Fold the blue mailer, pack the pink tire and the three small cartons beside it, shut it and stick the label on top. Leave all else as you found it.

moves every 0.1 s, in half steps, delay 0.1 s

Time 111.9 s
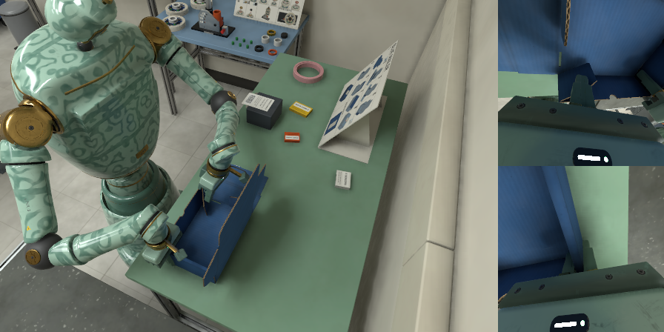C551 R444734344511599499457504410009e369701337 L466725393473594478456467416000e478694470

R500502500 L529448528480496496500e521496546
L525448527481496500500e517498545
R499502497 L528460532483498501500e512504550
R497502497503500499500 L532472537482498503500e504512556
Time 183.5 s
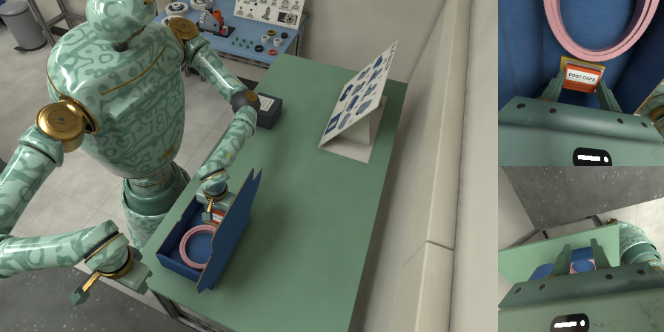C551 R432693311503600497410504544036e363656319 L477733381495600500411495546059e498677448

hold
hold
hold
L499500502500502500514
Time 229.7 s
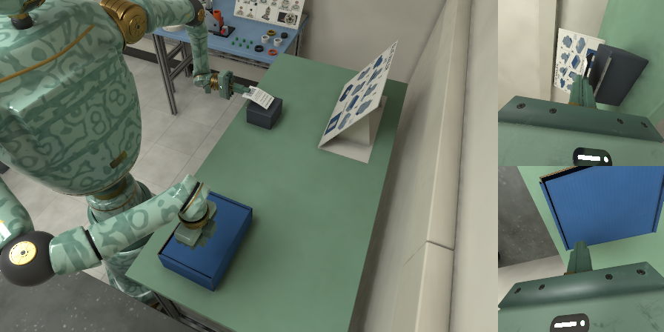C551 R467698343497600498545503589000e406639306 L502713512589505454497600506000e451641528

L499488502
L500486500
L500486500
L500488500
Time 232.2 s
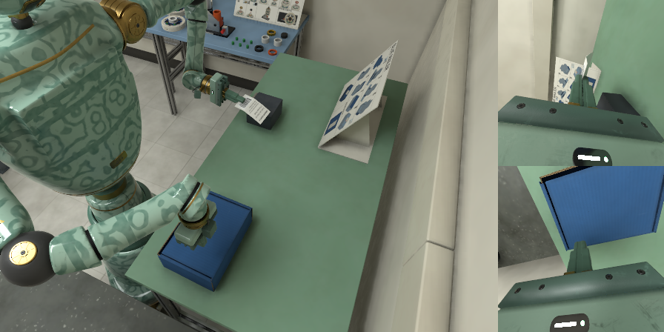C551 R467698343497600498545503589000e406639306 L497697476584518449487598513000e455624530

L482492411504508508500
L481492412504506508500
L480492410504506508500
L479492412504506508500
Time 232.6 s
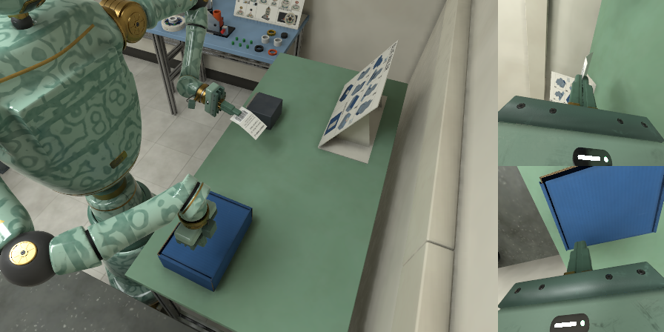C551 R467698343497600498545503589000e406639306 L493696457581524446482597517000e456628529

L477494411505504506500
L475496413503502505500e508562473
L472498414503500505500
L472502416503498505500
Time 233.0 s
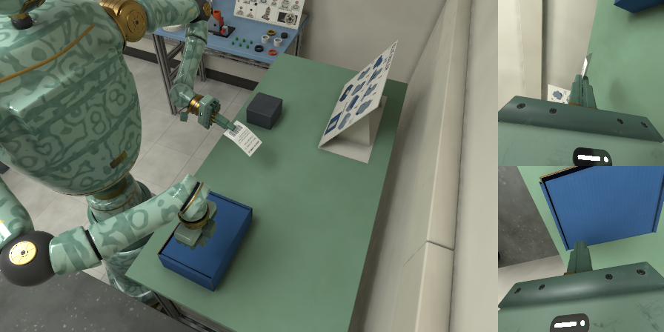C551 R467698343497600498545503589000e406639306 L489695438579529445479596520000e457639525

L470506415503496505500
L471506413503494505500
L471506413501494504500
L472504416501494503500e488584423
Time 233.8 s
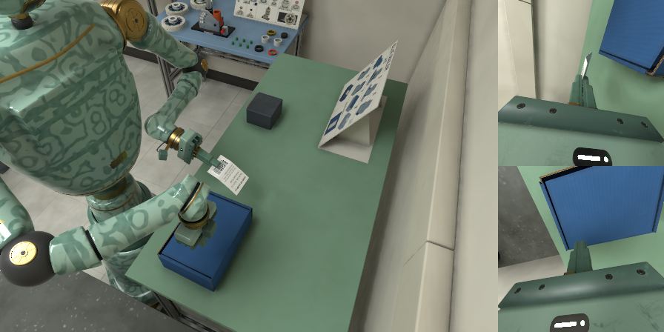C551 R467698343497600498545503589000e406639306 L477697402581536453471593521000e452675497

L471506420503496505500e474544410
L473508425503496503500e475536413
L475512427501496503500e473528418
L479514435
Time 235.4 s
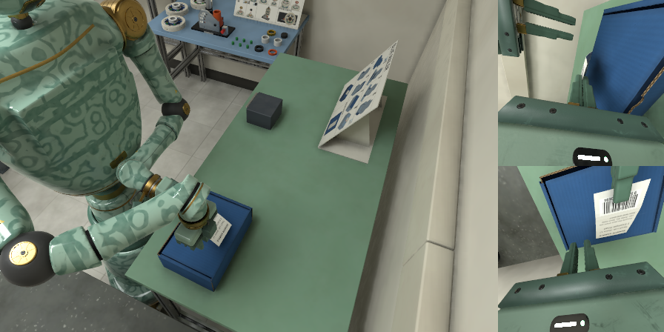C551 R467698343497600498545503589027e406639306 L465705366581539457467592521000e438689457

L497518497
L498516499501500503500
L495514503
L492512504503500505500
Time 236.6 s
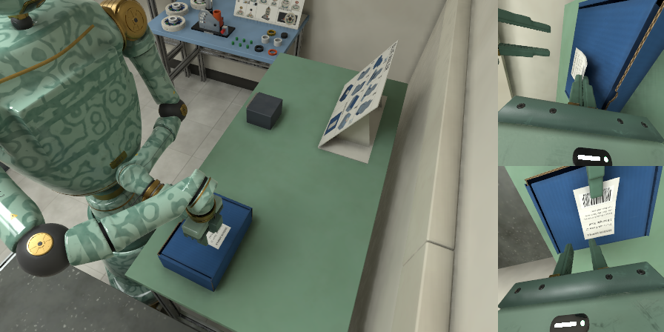C551 R471701350497600498545503589030e410640310 L462715367576551460456586527000e436690457

R520546544 L497510501504500508500
R513548527 L499508502
R505548516 L499504502501500503500
R501538509
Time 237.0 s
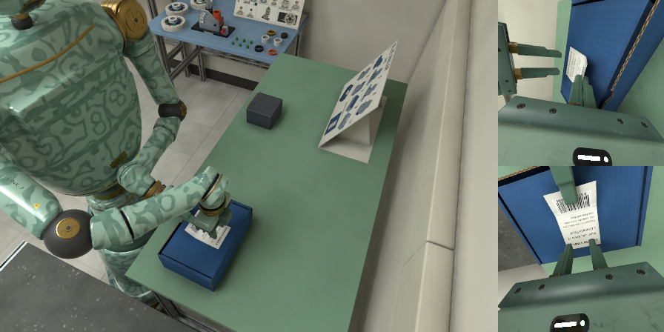C551 R475711358497600498545503589030e415646321 L462718367573555461452583529000e435690457

R499524502 L499500502
hold
hold
hold
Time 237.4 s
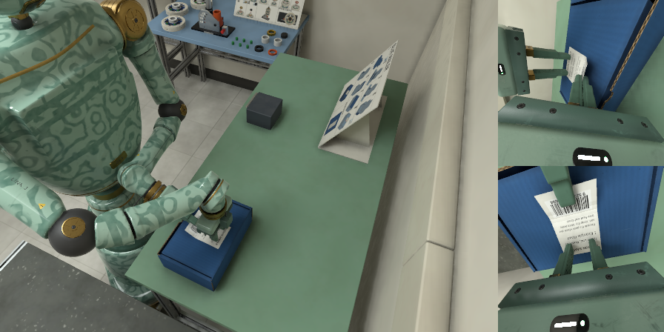C551 R475716359497600498545503589030e415649323 L462718367573556461452583529000e435690457

hold
hold
hold
R499498502
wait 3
R500502500
R502506501
R503510499
R503508499
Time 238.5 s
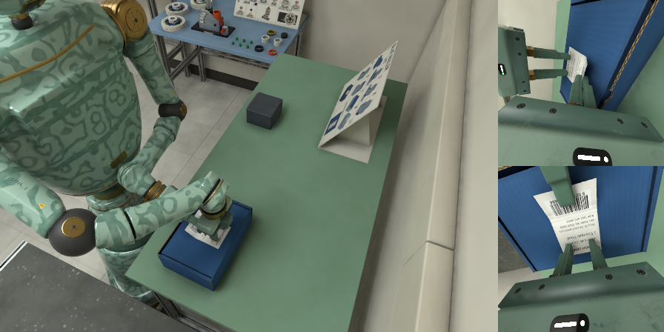C551 R476716359497600498545503589030e415649323 L462718368573556461452583529000e435690457

R502508501
R500506500
R500500500
hold
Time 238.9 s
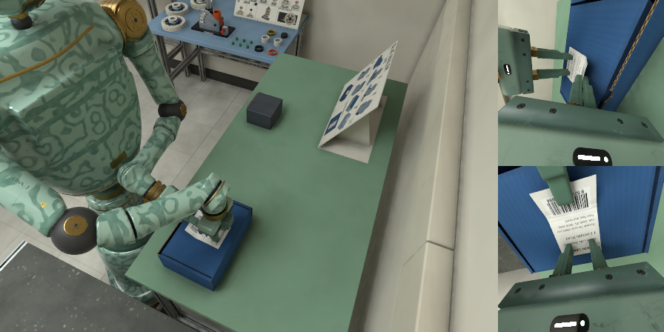C551 R476717359497600498545503589030e415650324 L462718368573556461452583529000e435690457

R500498500
hold
hold
hold
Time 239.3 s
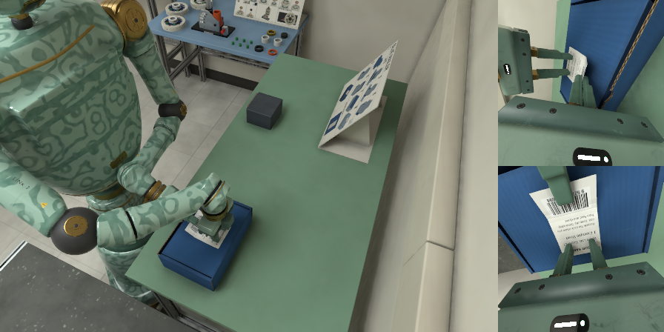C551 R476717359497600498545503589030e415650324 L462718368573556461452583529000e435690457

R500500500 L501498498500500500514
R500502500 L501496498500500500509
hold
L499496502
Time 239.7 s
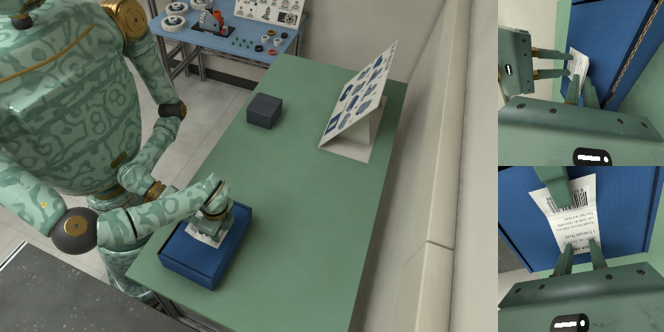C551 R476718359497600498545503589030e415650324 L462717367573556461452583529008e435690457

L503496511
L505496523
L509494538
L514492550
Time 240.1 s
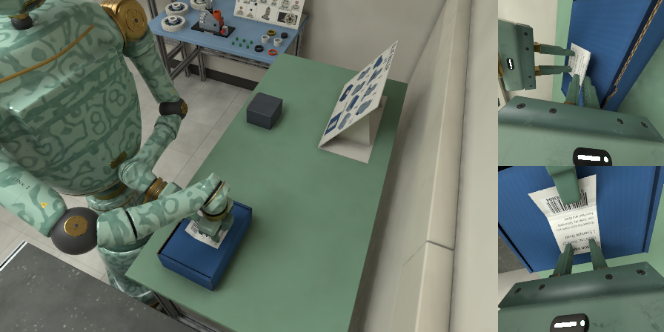C551 R476718359497600498545503589030e415650324 L463717370573556461452583529008e436690459

L516492562
L519490567500502500500
L530484570501506498500e543476578
L541478571499510497500
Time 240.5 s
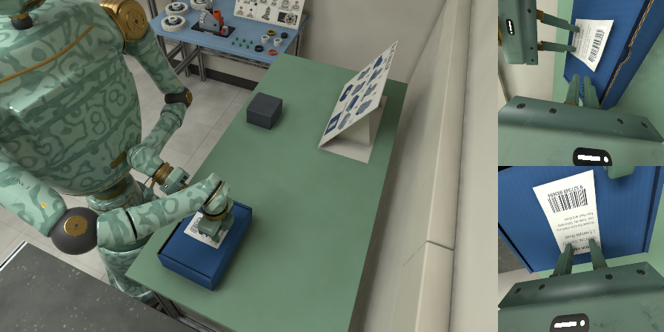C551 R476718359497600498545503589030e415650324 L466715384572556460452583529008e439689472

L549478570498514499500
L551478571500516500500
L556480570501514498500
L557482566501512498500e555420580
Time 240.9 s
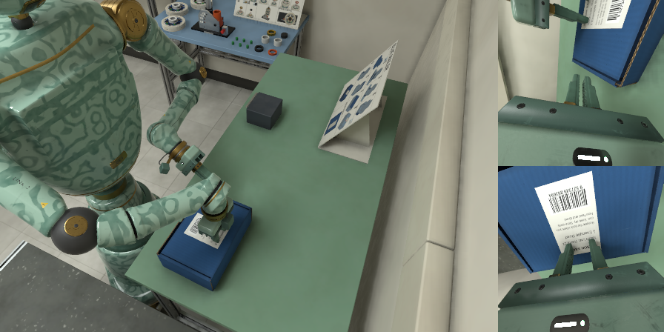C551 R476718359497600498545503589030e415650324 L477710399568555452456583534008e451679491

L557484566498512499500
L554488569500514500500
L553488573500514500500
L553486571499512497500
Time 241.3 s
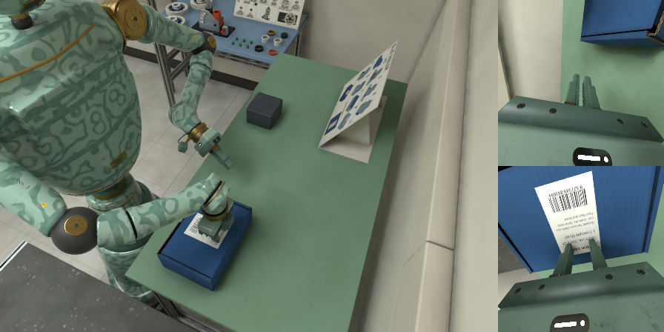C551 R476718359497600498545503589030e415650324 L489707413564555446460583538008e460661507

L546488554499510497500
L534492538500508500500
L521494521
hold
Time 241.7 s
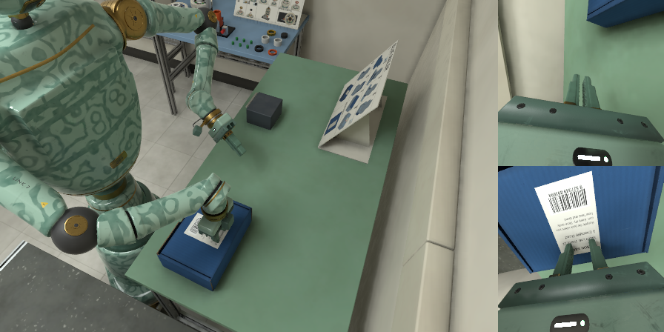C551 R476718359497600498545503589030e415650324 L498705423560554441463584540008e462645518

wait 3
R500502500
R500504500
R500506500 L500500500
hold
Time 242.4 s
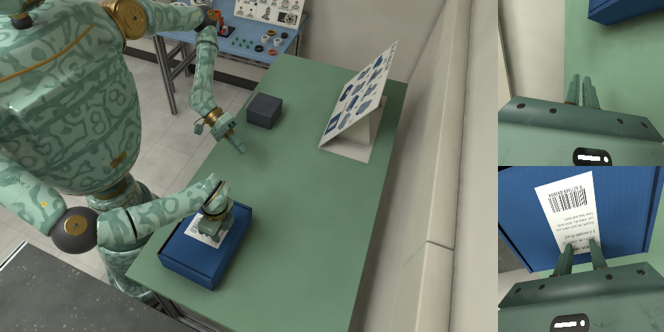C551 R476718359497600498545503589030e415650325 L498705424560554441463584540008e462644518

hold
R500504500
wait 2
R500498500
R496492499
R481490507
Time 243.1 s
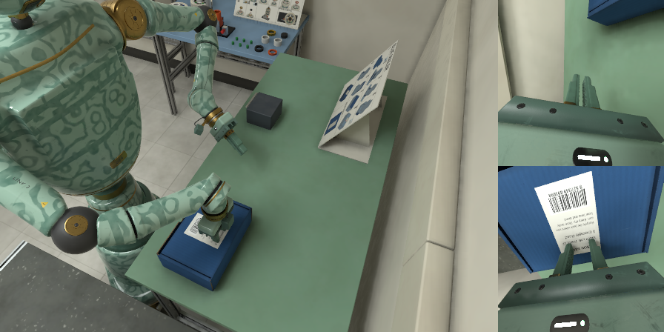C551 R476717359497600498545503589030e415650325 L498705424560554441463584540008e462644518

R464492514
R457498518
R459502517
R475506513
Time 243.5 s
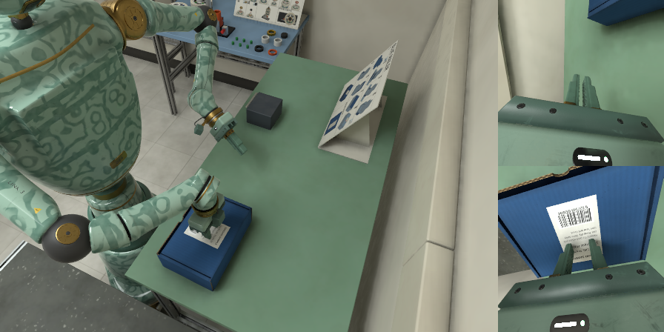C551 R469716361498600498545503589030e412650320 L498705424560554441463584540008e462644518

R491506508
R499504504
hold
hold
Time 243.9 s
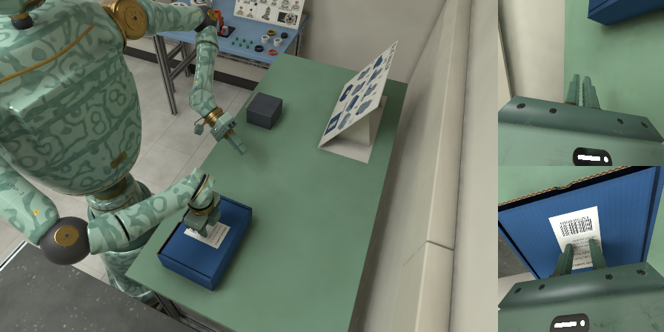C551 R467717363497600498545503589030e411651319 L498705424560554441463584540008e462644518

hold
R500500500
R500502500
R500504500
R500504500
R498506499
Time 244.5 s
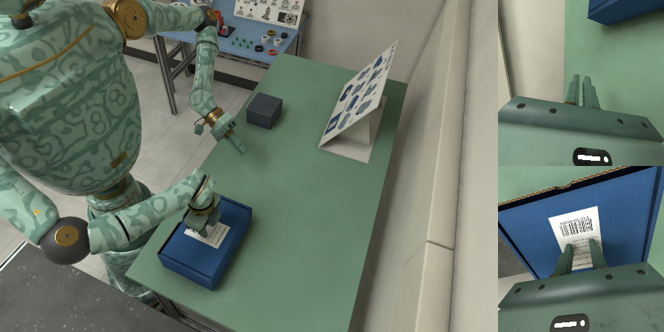C551 R467718363497600498545503589030e411651320 L498705424560554441463584540008e462644518

hold
hold
hold
R498498499
R496492501
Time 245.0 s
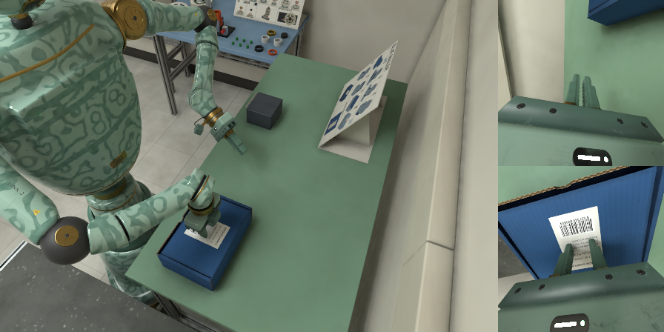C551 R467718363498600497545503589030e411651320 L498705424560554441463584540008e462644518

R482490509
R469494520
R461498523
R462500520
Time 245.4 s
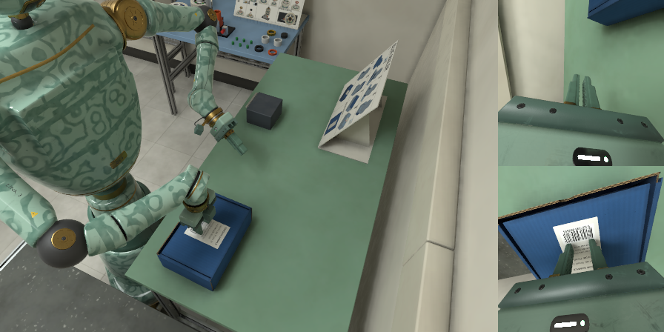C551 R463717365498600498545503589030e410651318 L498705424560554441463584540008e462644518

R476502511
R491506503
R498504499
hold
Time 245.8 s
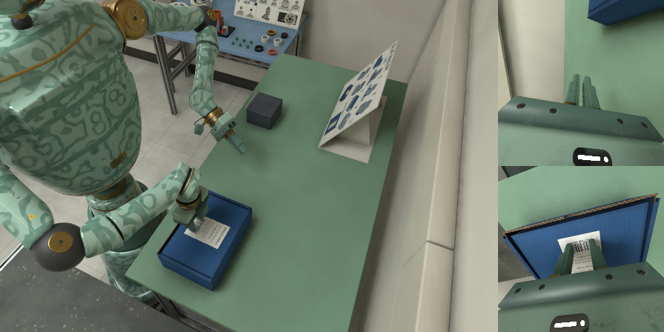C551 R459718367497600498545503589030e409652317 L498705424560554441463584540008e462644518

hold
R500500500
R500502500
R500504500
R500504500
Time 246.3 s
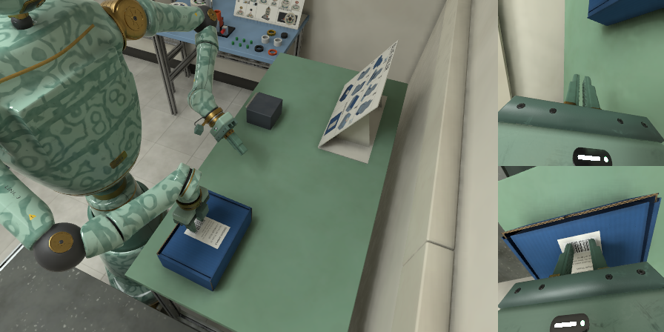C551 R459718367497600498545503589030e409652317 L498705424560554441463584540008e462644518

R498504499
R498504499
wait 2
R497504501
R496504501
R493504502
R492504504
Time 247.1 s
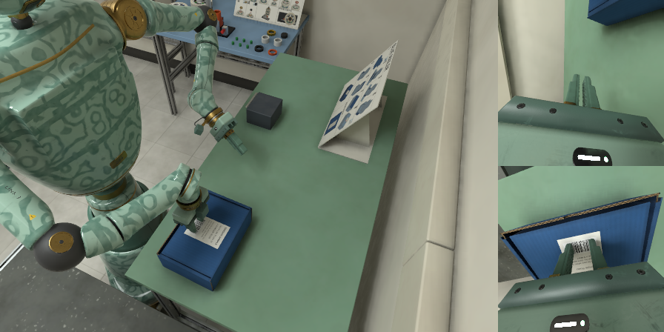C551 R459718367498600497545503589030e409652317 L498705424560554441463584540008e462644518

R490504505
R490502505
hold
R496502501
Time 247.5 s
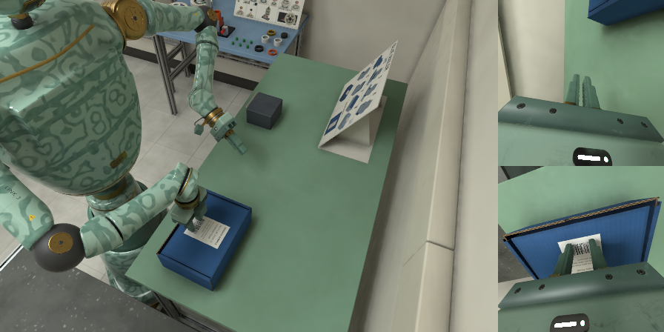C551 R457718368498600497545503589030e408652317 L498705424560554441463584540008e462644518

hold
hold
R498502499500500500514
R503504497
R511504493
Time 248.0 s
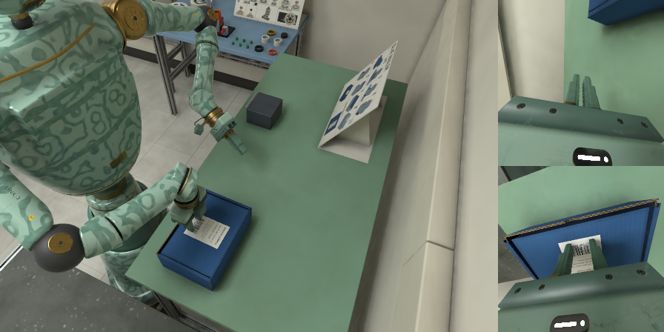C551 R457718368498600497545503589043e408652317 L498705424560554441463584540008e462644518

R520504490
R526502485
R528502484
R530502484
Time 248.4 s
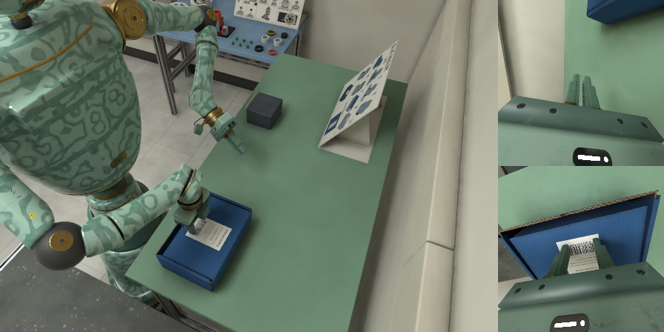C551 R460718366497600497545504589044e409652318 L498705424560554441463584540008e462644518

R528502486
R528502486
R529502486
R530502484
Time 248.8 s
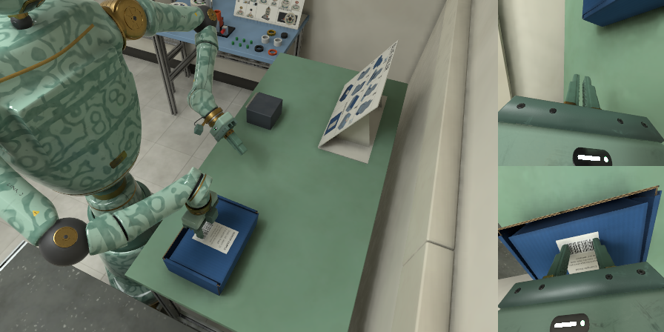C551 R466718364497600498545503589044e411651320 L498705424560554441463584540008e462644518

R528502486
R528502486
R528502486500500500500
R528502486
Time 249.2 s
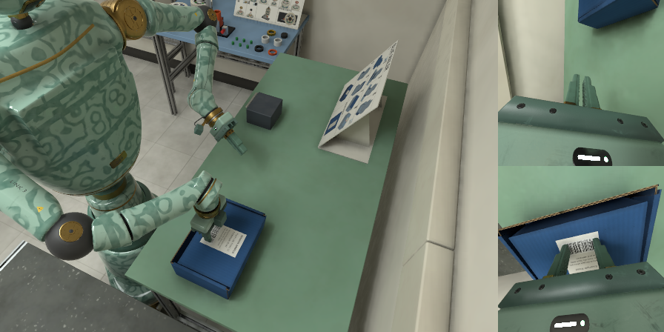C551 R472718361497600498545503589044e413651322 L498705424560554441463584540008e462644518

R523504488
R516504490
R508504494
hold
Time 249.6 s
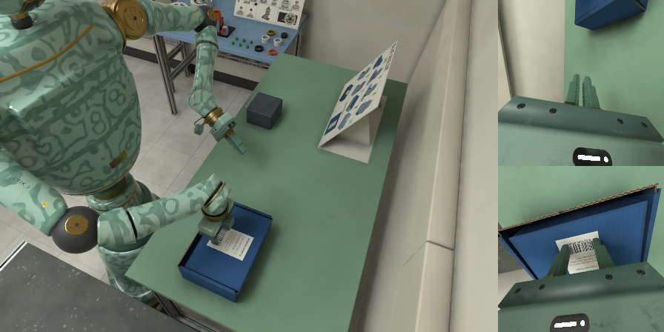C551 R476718358497600498545503589044e415650325 L498705424560554441463584540008e462644518

hold
hold
R498504499
R496504501
R493504502
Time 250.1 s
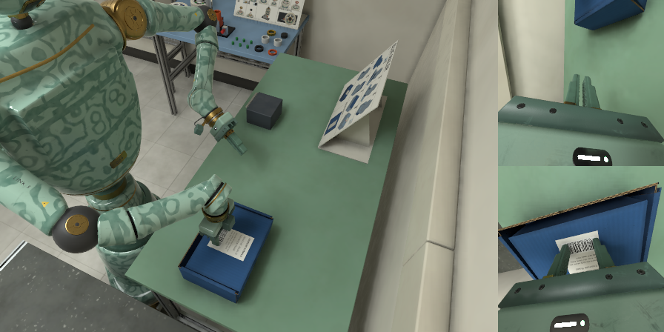C551 R477718358497600498545503589044e415650325 L498705424560554441463584540008e462644518

R492504504
R490506505
R490506505
R490506505
